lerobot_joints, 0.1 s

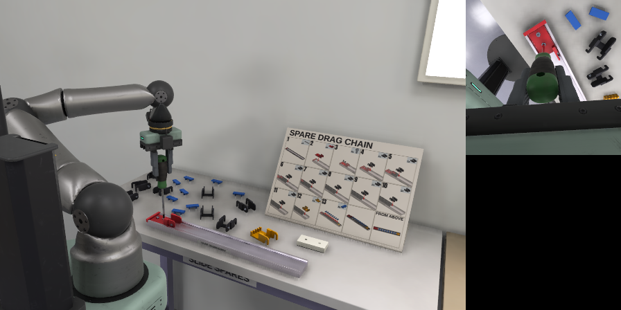R joints -85 72 -110 127 -117 -94 71, 379 120 182, 0 0 -100, 90 -45 0, 32. Torso joints 530. Base. Camera -469 -567 603, 83 45 -32, 48 -88 2
{"j1.pos": -85.0, "j2.pos": 71.6, "j3.pos": -109.9, "j4.pos": 126.5, "j5.pos": -116.6, "j6.pos": -94.4, "j7.pos": 70.7, "grip.pos": 29, "t1.pos": 529.8, "forward.pos": 0.0, "left.pos": 0.0, "turn_left.pos": 0.0}

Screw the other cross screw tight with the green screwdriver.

{"j1.pos": -85.2, "j2.pos": 70.9, "j3.pos": -109.7, "j4.pos": 126.5, "j5.pos": -117.0, "j6.pos": -93.8, "j7.pos": 68.0, "grip.pos": 20, "t1.pos": 529.6, "forward.pos": 0.0, "left.pos": 0.2, "turn_left.pos": 0.0}
